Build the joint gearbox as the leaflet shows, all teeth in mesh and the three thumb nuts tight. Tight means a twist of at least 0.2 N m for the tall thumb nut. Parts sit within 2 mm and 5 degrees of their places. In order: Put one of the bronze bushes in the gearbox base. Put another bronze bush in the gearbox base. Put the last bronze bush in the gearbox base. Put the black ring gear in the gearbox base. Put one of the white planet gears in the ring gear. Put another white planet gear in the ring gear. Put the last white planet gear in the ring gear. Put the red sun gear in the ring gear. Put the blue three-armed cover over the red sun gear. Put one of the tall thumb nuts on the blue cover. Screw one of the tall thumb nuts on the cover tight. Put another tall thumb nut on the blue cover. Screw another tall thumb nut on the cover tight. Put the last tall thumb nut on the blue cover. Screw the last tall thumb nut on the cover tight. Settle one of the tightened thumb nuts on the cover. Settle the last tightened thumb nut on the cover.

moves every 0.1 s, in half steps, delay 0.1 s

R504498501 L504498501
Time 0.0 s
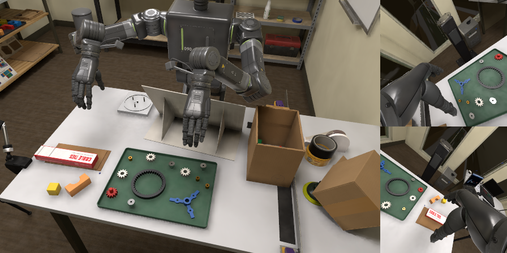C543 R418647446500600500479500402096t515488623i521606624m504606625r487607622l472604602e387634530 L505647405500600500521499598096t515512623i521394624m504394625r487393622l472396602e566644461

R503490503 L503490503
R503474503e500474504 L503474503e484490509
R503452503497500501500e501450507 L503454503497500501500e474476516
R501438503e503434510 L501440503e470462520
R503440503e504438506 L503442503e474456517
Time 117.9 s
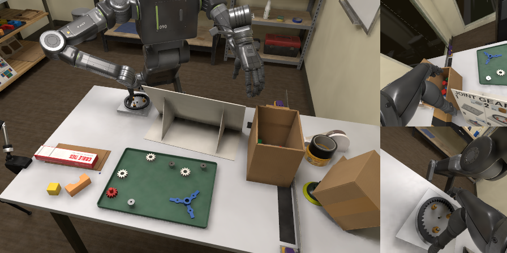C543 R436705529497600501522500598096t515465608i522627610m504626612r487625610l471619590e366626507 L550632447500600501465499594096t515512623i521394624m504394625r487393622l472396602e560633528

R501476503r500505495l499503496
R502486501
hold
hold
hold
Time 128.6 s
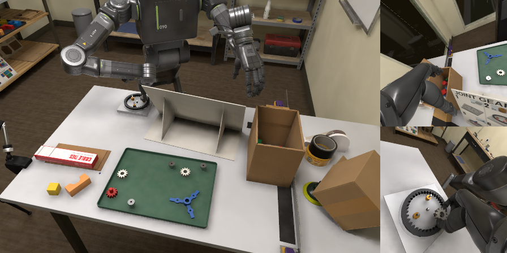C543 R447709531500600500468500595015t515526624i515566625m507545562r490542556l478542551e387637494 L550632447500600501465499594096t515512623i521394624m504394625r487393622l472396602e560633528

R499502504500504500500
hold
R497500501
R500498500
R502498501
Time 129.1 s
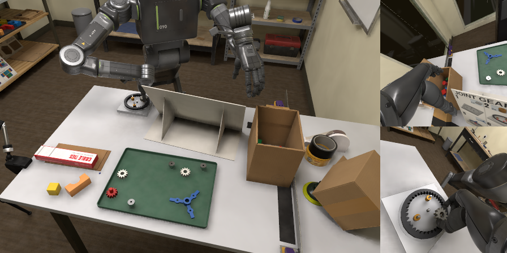C543 R446709531500600500471500596015t515525624i515566625m507545562r490542556l478542551e386637494 L550632447500600501465499594096t515512623i521394624m504394625r487393622l472396602e560633528

R505500504
hold
R500500504
R499500504
hold
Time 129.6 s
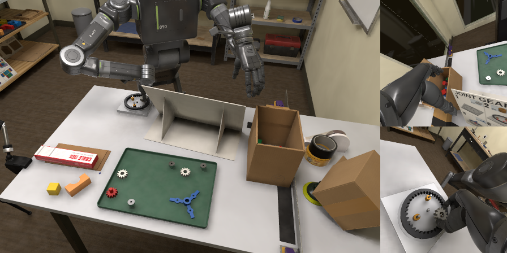C543 R446710532500600500471500596015t515525624i515566625m507545562r490542556l478542551e386637494 L550632447500600501465499594096t515512623i521394624m504394625r487393622l472396602e560633528

R501500503
hold
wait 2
R501500503
R501502503
R501506503
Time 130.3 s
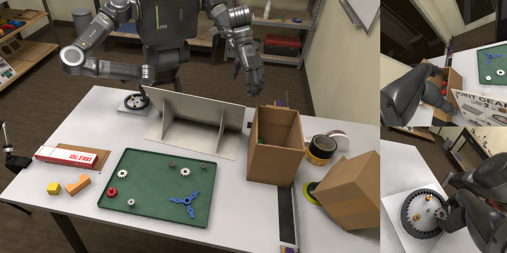C543 R446710532500600500471500596015t515525624i515566625m507545562r490542556l478542551e386637494 L550632447500600501465499594096t515512623i521394624m504394625r487393622l472396602e560633528

R501508503
R499508502
R499506502
R501504503
R501502503
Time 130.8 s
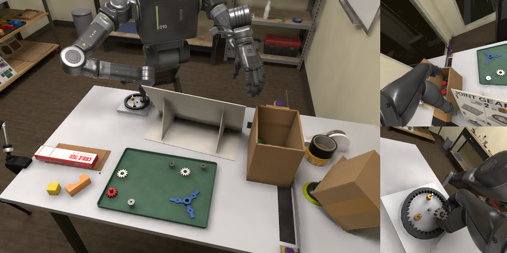C543 R446712532500600500471500596015t515525624i515566625m507545562r490542556l478542551e387638495 L550632447500600501465499594096t515512623i521394624m504394625r487393622l472396602e560633528

hold
hold
Rt500506498i501494498r500501500
R499496502t500502500i500498500r500501500
R501494503t500499500i500501500r500499500
R502490501t500499500i500501500r500499500
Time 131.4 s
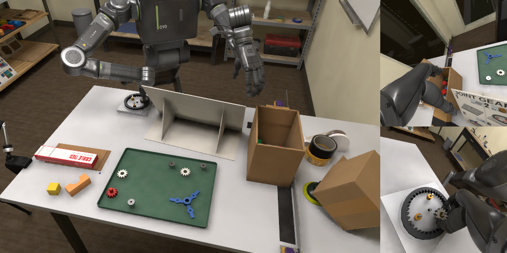C543 R446712532500600500471500596016t515524624i515566625m507545562r490543556l478542551e387638495 L550632447500600501465499594096t515512623i521394624m504394625r487393622l472396602e560633528

R502476501498502499500t500498500i500502500
R499458497500508500500t500499500i500502500
R490440477500526500500t500495500i500507500m500499502r500500501l500499501
R479434451500546500500t500493500i500509500m500499506r500498503l500500503
R467448426500564500500t500495500i500506500r500499506l500499504
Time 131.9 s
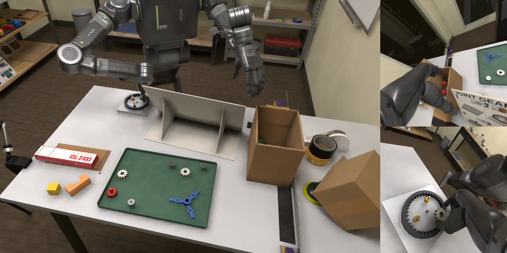C543 R445704529500600500481500598024t515520624i515572625m507544564r490542557l478541552e379632497 L550632447500600501465499594096t515512623i521394624m504394625r487393622l472396602e560633528

R460470411500574500500t500498500m500500506r500499504
R460490400500582500500m500500506l501498504
R464496397498582499500r500500502
R471498396498582499500t500501500m500500503l501499503
R478498394498582499500r500500502
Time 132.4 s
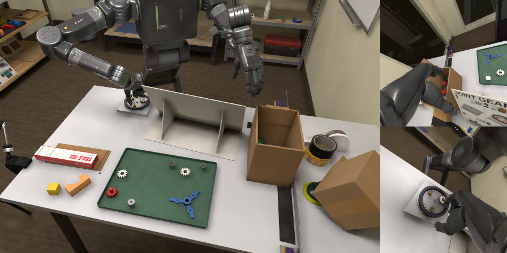C543 R436699506501600500542500591029t515516624i515576625m507544573r490540563l478539558e362622510 L550632447500600501465499594096t515512623i521394624m504394625r487393622l472396602e560633528

R485500393500582500500r500500502
R489498392500582500500r500500502l500500501
R498498393498582499500e497488503
R504496394497582501500r500500501
R508496393497582501500
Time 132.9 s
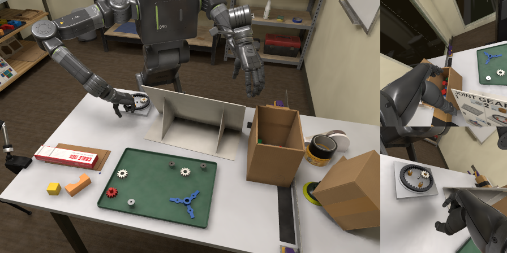C543 R433699480501600500590500544028t515517624i515576625m507544574r490540565l478539560e360619512 L550632447500600501465499594096t515512623i521394624m504394625r487393622l472396602e560633528

R513496393498582499500
R513498393498582499500
R515498394498580499500
R513496393498582499500
R515496394498582499500
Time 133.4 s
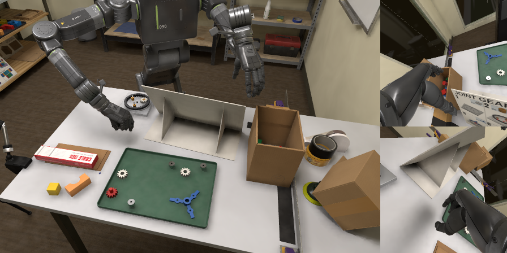C543 R435699454500600500598500479028t515517624i515576625m507544574r490540566l478539560e363620509 L550632447500600501465499594096t515512623i521394624m504394625r487393622l472396602e560633528

R515496394497582501500e535496460
R517496393497582501500
R515498392497580501500
R515504394497580501500
R512514399497576501500
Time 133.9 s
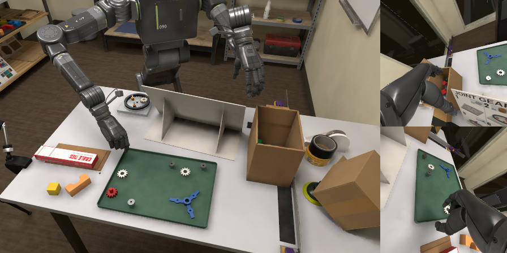C543 R437699428500600500563500423028t515517624i515576625m507544574r490540566l478539560e373621498 L550632447500600501465499594096t515512623i521394624m504394625r487393622l472396602e560633528

R514524413497568501500
R510530444497548501500
R506530474497526501500
R502520494
R502512501
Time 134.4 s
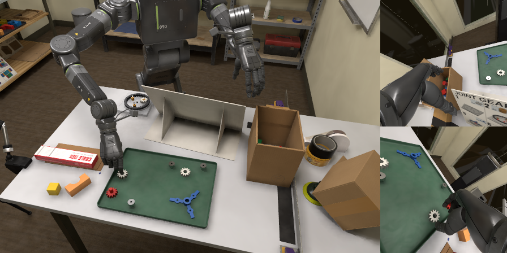C543 R438705413500600500527500404028t515517624i515576625m507544574r490540566l478539560e384627492 L550632447500600501465499594096t515512623i521394624m504394625r487393622l472396602e560633528

hold
R503500503499500502500
hold
hold
hold
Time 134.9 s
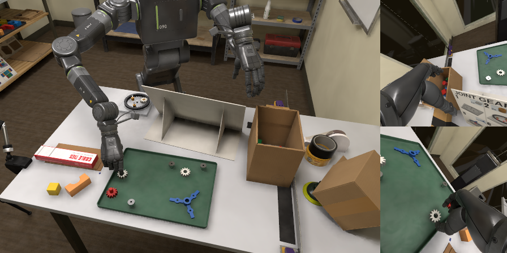C543 R439706413499600499527499404028t515517624i515576625m507544574r490540566l478539560e384628492 L550632447500600501465499594096t515512623i521394624m504394625r487393622l472396602e560633528

R501508503t500499500i500501500
R501520503
R503532503502500501500
R504532501
R504528501e516510493
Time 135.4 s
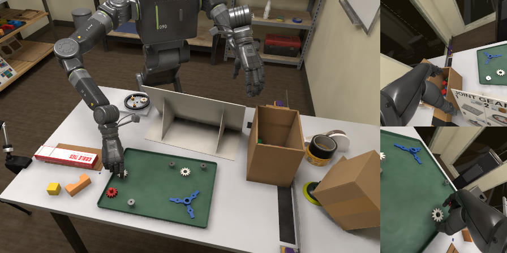C543 R439712413499600500527500404029t515516624i515577625m507544574r490540566l478539560e387630492 L550632447500600501465499594096t515512623i521394624m504394625r487393622l472396602e560633528

R501524503
R501516503
R501508503
R499502502
hold
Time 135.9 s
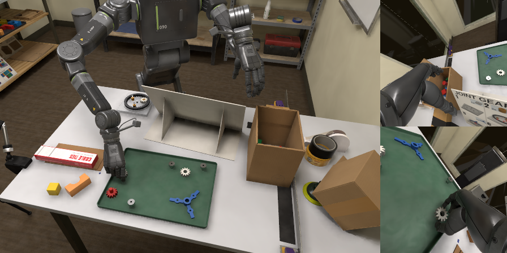C543 R439716413499600500527500404029t515516624i515577625m507544574r490540566l478539560e388632491 L550632447500600501465499594096t515512623i521394624m504394625r487393622l472396602e560633528

R501498503
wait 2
Rt500505500i500495500
R501496503498500499500
Rt500505500i500495500
Rt500504500i500495500
